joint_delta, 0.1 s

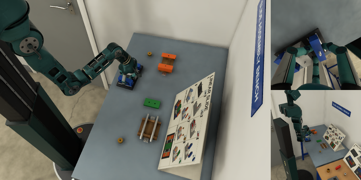R joints -39 4 99 -16 -76 -151, 367 206 48, -14 -4 -99, -97 -17 15, 33, tips 0 -16 150, 23 13 153, -29 16 155. Torso joints 844. Base. Camera 484 -565 1128, -5 54 -84, 100 0 -6

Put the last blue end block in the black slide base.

R499500500504503503485t500499501i488493495m500500500 B500500500
